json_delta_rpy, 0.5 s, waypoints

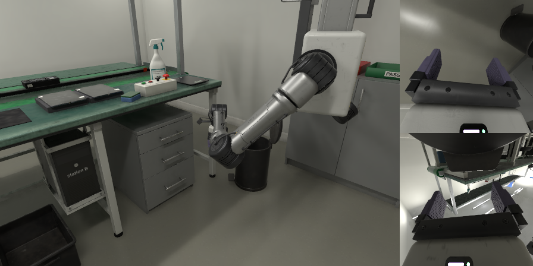R 228 -575 665, 92 30 -25, -34 93 -12, 94. L 438 23 587, 9 -13 -99, -18 -98 11, 94. Base. Camera 30 1076 1156, 39 -82 -42, -91 -42 -2

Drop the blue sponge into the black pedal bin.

{"right": {"position": {"x": 36.1, "y": -7.4, "z": 49.9}, "rotation": {"roll": -26.7, "pitch": 22.7, "yaw": -9.0}}, "left": {"position": {"x": -0.8, "y": 0.0, "z": -0.1}}, "base": {"forward": 0.0, "left": -0.1, "turn_left": 0.0}}
